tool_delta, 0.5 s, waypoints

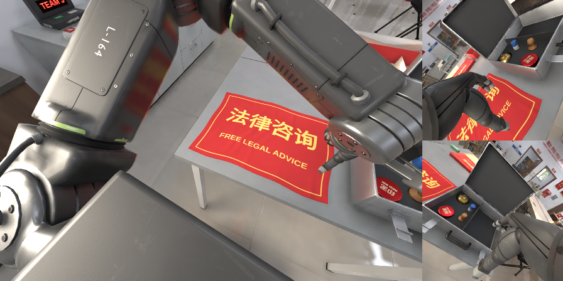R 536 209 -42, 0 100 0, 50 0 87, 81, tips 13 -10 103, 18 89 104, 3 89 105, -11 90 102, -24 88 86. L 258 309 173, 0 100 0, -74 0 -68, 70, tips 12 2 104, 20 -80 105, 6 -80 105, -8 -34 55, -18 -32 50. Base. Head 30 55. Camera 1241, 0 82 57, 100 0 0

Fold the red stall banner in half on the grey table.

R499501501500500500500 L501499500t500500500i500500500m500499500r500500500l500500500 B463496555 E499500
